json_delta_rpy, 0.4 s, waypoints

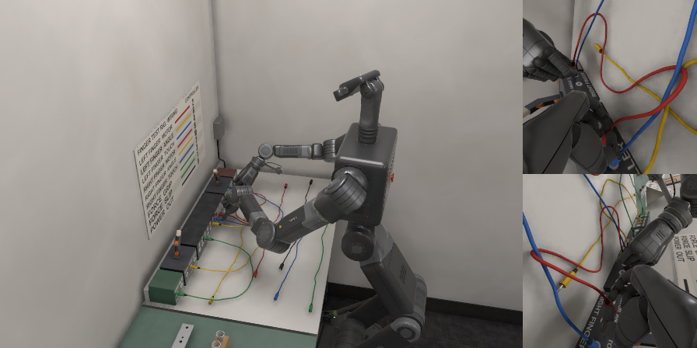R 564 -224 57, 62 5 -79, -12 99 -4, 3, tips 18 34 107, 19 58 108, 7 45 62, -10 44 55, -22 42 51. L 565 -63 31, 59 20 -78, -11 98 17, 0, tips 19 -35 105, 20 -53 107, 7 -44 65, -10 -41 58, -21 -40 52. Base. Camera -180 1482 1296, 29 -80 -53, -94 -34 -1

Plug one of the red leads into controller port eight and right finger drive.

{"right": {"position": {"x": 0.5, "y": -0.1, "z": -0.5}, "rotation": {"roll": 0.0, "pitch": 0.1, "yaw": 0.0}, "grip": 0.01, "thumb": {"thumb_x": 0.8, "thumb_y": 10.1, "thumb_z": -5.0}, "index": {"index_x": 1.3, "index_y": -8.9, "index_z": -5.1}, "middle": {"middle_x": 0.0, "middle_y": -0.2, "middle_z": 0.2}, "ring": {"ring_x": -0.1, "ring_y": 0.1, "ring_z": -0.2}, "little": {"little_x": 0.9, "little_y": -0.4, "little_z": 0.5}}, "left": {"position": {"x": 9.7, "y": 3.7, "z": -0.1}, "rotation": {"roll": 0.4, "pitch": 0.1, "yaw": 0.2}, "thumb": {"thumb_x": 0.0, "thumb_y": -7.5, "thumb_z": -2.5}, "index": {"index_x": 0.9, "index_y": 6.5, "index_z": -2.9}, "middle": {"middle_x": 0.0, "middle_y": -1.0, "middle_z": -1.5}, "ring": {"ring_x": -0.5, "ring_y": -1.4, "ring_z": -1.5}, "little": {"little_x": 0.3, "little_y": -0.4, "little_z": -0.5}}, "base": {"forward": 0.3, "left": 0.0, "turn_left": 0.0}}
